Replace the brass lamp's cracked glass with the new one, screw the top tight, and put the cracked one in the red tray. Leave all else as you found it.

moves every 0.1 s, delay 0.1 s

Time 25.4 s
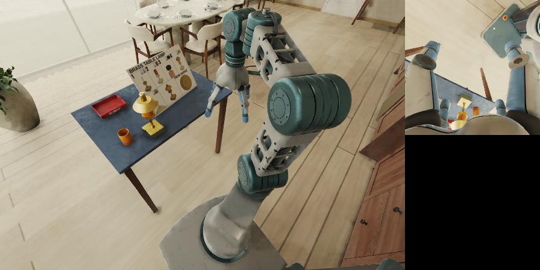C551 R527605371500600500416500446160t500407658i593500658m500593658r407500658e546549303

hold
B504500503
B515500511
B529501522
B542501532
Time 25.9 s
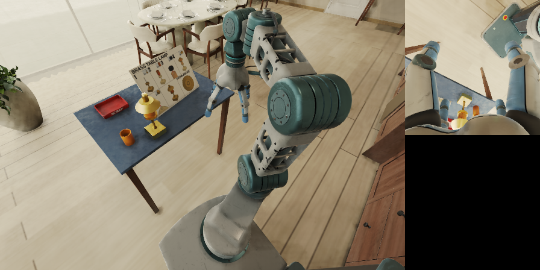C551 R527605372500600500416500446160t500407658i593500658m500593658r407500658e546549302

R498500501 B552502537
B557502541
B558502543
B556502540
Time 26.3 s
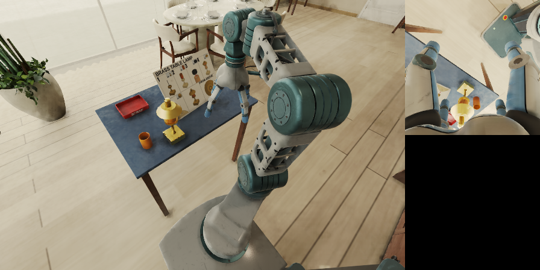C551 R527605371500600500416500446160t500407658i593500658m500593658r407500658e548549300

B549502535
B538501527
B525501516
B512500507
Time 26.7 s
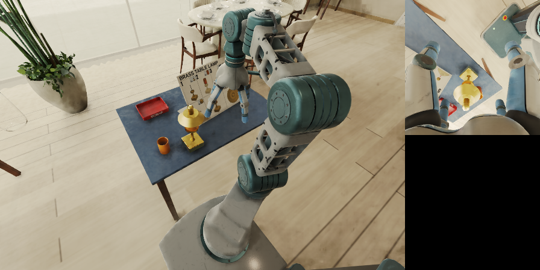C551 R527605371500600500416500446160t500407658i593500658m500593658r407500658e547549302

B511500510
B523501523
B536501536
B538501537
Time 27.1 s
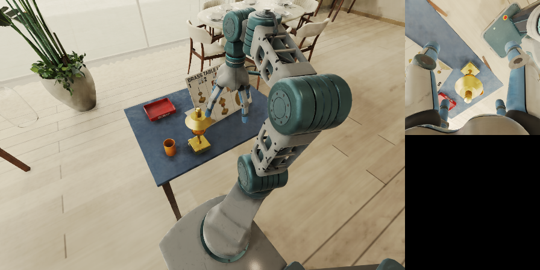C551 R527605371500600500416500446160t500407658i593500658m500593658r407500658e547549301

B529501528
B513501513
hold
hold
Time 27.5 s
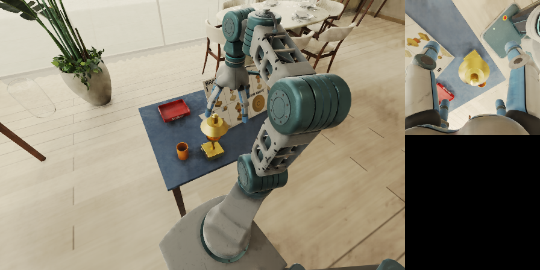C551 R527605371500600500416500446160t500407658i593500658m500593658r407500658e546549303

hold
R499501501
hold
hold
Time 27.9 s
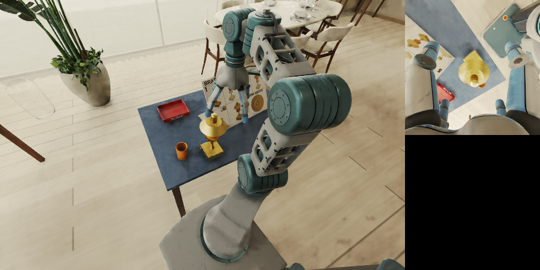C551 R527605371500600500416500446160t500407658i593500658m500593658r407500658e546549303

hold
R497500500500508500500t500506500i494500500m500494500r506500500 B500500500
R494500501500516500500t500512500i488500500m500488500r512500500
R491500501500520500500t500511500i489500500m500489500r511500500
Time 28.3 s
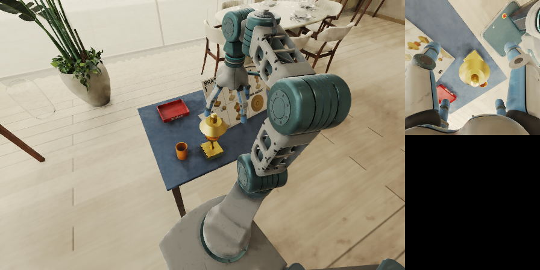C551 R526605371500600500412500453160t500410658i590500658m500590658r410500658e545549303

R490500501500520500500t500511499i489500499m500489499r511500499
R488500501500520500500t500511500i489500500m500489500r511500500
R487501502500519500500t500511500i489500500m500489500r511500500
R487502502500519500500t500512500i488500500m500488500r512500500
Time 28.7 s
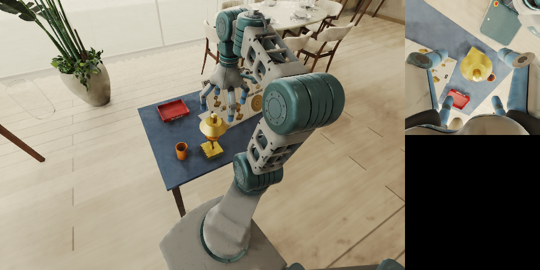C551 R521605372500600500402500481130t500426658i575500658m500575658r425500658e544549304

R488502501500519500500t500511500i489500500m500489500r511500500
R489503501500520500500t500512500i489500500m500489500r511500500
R490504501500520500500t500512500i489500500m500489500r511500500
R492504501500519500500t500510500i489500500m500489500r511500500
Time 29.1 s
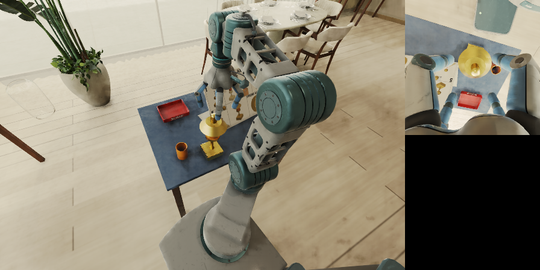C551 R517606373500600500401500510103t500441658i562500658m500562658r438500658e541549305

R494505500500519500500t500505500i495500500m500495500r505500500
R496505500500519500500t500502500i495500500m500495500r505500500
R498505500500518500500t500503499i496500499m500496499r504500499
R500503500500511500500t500511498i485500497m500485497r515500497
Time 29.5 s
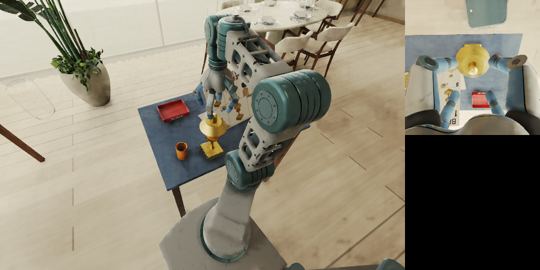C551 R514608373500600500407500538087t500448658i554500658m500554658r446500658e539549305

Rt500504499i494500499m500494499r506500499
Rt500497501i501500501m500501501r499500501
hold
hold
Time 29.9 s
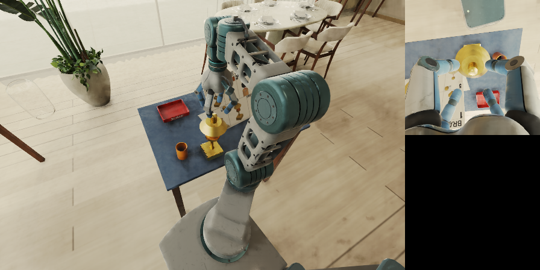C551 R514609373500600500410500544078t500451657i548500657m500548657r452500657e539549305

R500508500500508500500t500506500i494500500m500494500r506500500
R500516500500516500500t500512500i488500500m500488500r512500500
R499520500500520500500t500512500i487500500m500487500r513500500
R499520500500520500500t500512500i487500500m500487500r513500500
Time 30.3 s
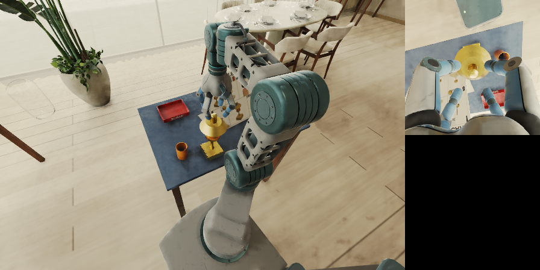C551 R514613373500600500418500557066t500458658i543500658m500543658r457500658e539549305

R500517500500520500500t500504499i494500499m500494499r506500499
R500512500500518500500t500513495i481500493m500481493r519500493
R500506500501511500500t500505499i493500498m500493498r507500498
Rt500513496i481500493m500481493r519500493
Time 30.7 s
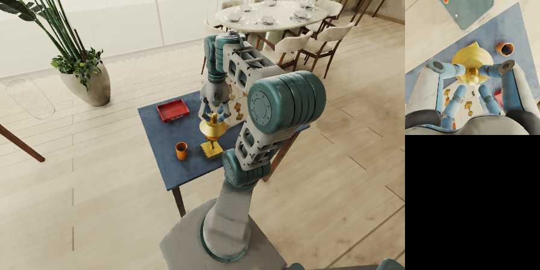C551 R514620373500600500436501577038t500470655i528500655m500527655r472500655e537549305

R500500499t500498501i501500501m500501501r499500501
Rt500508497i488500495m500488495r512500495
Rt500499504i510500505m500510505r490500505
R500500500t500505503i509500504
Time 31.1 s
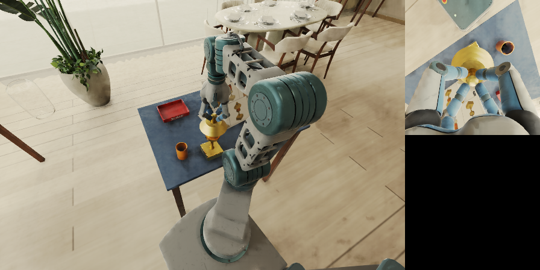C551 R514620373500600500437500578025t500476654i520500653m500520653r480500653e537549304

Rt500505503r491500504
Rt500508500i503500501m500503501r497500501
Rt500502498i493500498m500492498r507500498
Rt500505495i484500494m500484494r516500494
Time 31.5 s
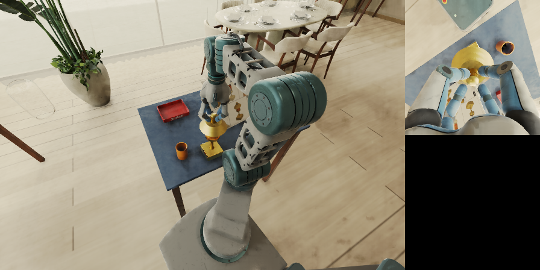C551 R514620373500600500437500578030t500480658i529500657m500529657r471500657e537549304

Rt500510493i478500490m500478490r522500490
Rt500511494i482500492m500482491r518500491
Ri486500493m500485492r514500493
R500499500500497500500m500485493
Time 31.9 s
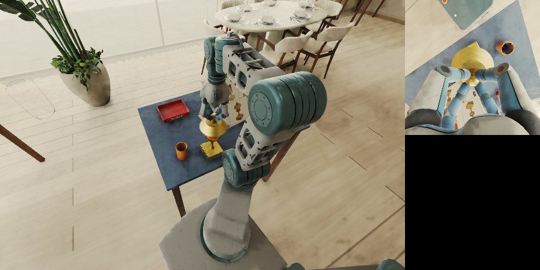C551 R514620373500600500437500578020t500481655i520500654m500520654r480500654e537549304

R500499500500491500500
R500499500500479500500
R500499500500466500500
R500499500500457500500
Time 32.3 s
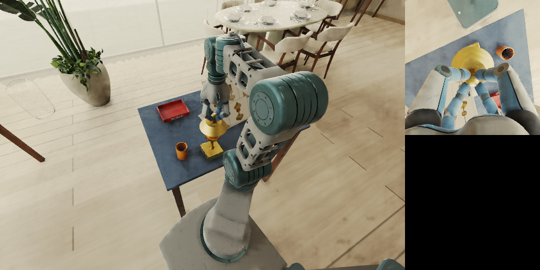C551 R514620373500600500422500562020t500481655i520500654m500520655r480500654e538549305

R500499500500453500500
R500499500500452500500
R500499500500452500500
R500499500500451500500
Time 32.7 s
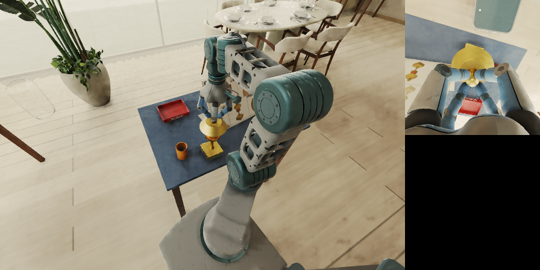C551 R514620373500600500400500499020t500481655i520500654m500520655r480500654e540549305

R500499500500451500500
R500499500500452500500
R500499500500452500500
R500499500500452500500
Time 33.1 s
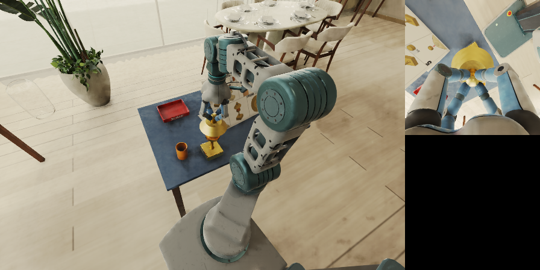C551 R514620373500600500425500433020t500481655i520500654m500520655r480500654e542549306

R500499500500451500500
R500499500501451500500
R500499500501455500500
R500499500500472500500
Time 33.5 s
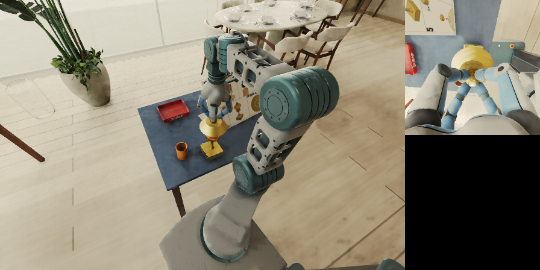C551 R514620373500600500487500401020t500481655i520500654m500520655r480500654e543549307

R500499500500489500500
Ri486499494m500485492r513499494
Ri486499494r513499494
Ri486499494r514499494
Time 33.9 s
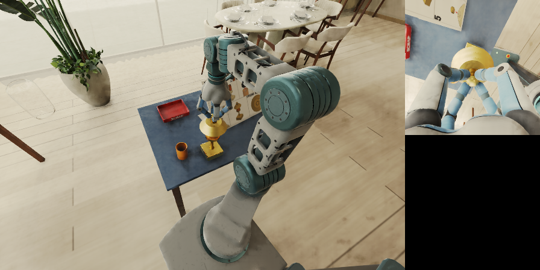C551 R514620373500600500505500400020t500481655i520500654m500520655r480500654e544549307

Ri486499493r514499493
Ri486499493r514499493
R500499500i486498493r514498493
Ri486498493r514498493
Ri486498493r514498493
Ri486498493r514498493
Ri486498493r514498493
R500499500500501500500t500505498i493499497m500492497r507499497
Rt500499500i499500500m500499500r499500500
R500499500500504500500t500498500i502500500m500502500r498500500
R500499500500508500500t500496500i504500500m500504500r496500500
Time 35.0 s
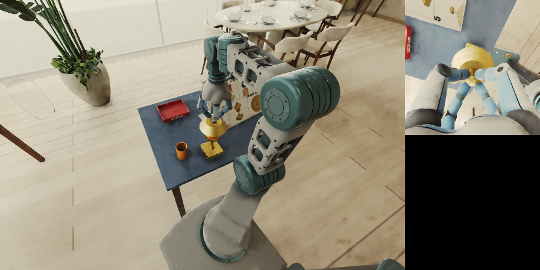C551 R514620373500600500504500400022t500480656i520500655m500521655r480500655e544549307

R500500500500520500500t500489500i511500500m500511500r490500500
R500500500500538500500t500488501i512500501m500512501r488500501
R500500500500550500500i509500502r491500502
R500500500500554500500i505500502r495500502
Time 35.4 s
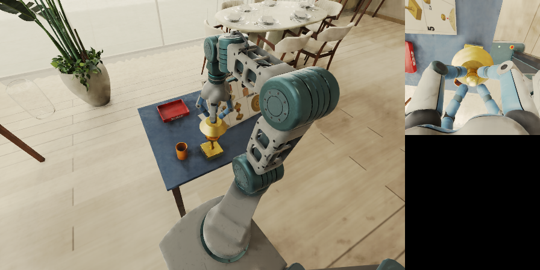C551 R514620373500600500473500404041t500470656i529500655m500530656r471500655e543549307

R499500499500554500500t500498501m500502501e498500500
R499500500500554500500
R500500500500555500500i501500500r499500500
R500500500500555500500
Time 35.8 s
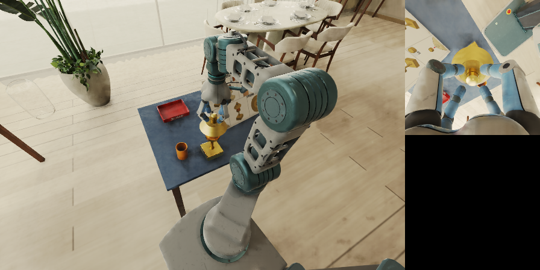C551 R514620373500600500412500452050t500465657i534500657m500535657r466500657e542549306

R500500500499554500500
R500500500499554500500
R500500500500554500500
R500500500500554500500
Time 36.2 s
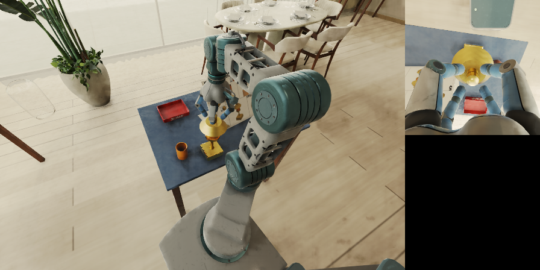C551 R514620373500600500405500530050t500465657i535500657m500535657r465500657e539549305

R500499500500554500500e494501498
R500500500500554500500
R500500500500554500500
R500500500500554500500
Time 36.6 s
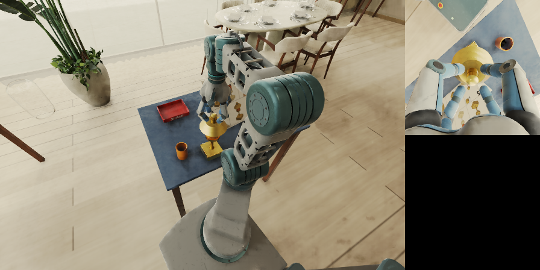C551 R514620373500600500455500590050t500465657i535500657m500535657r465500657e536549304

R500500500500555500500
R500500500500555500500
R500500499500554500500
R500500500500554500500e490501497
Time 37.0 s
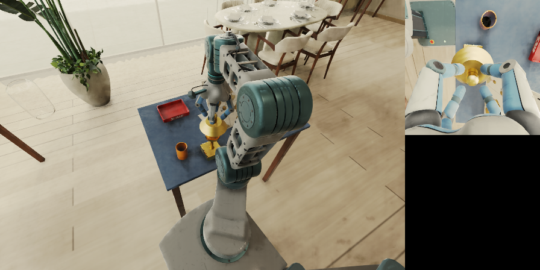C551 R514620373500600500534500594050t500465657i535500657m500535657r465500657e531550303

R500500500500554500500
R500500500500554500500
R499500500500554500500
R499500500500554500500
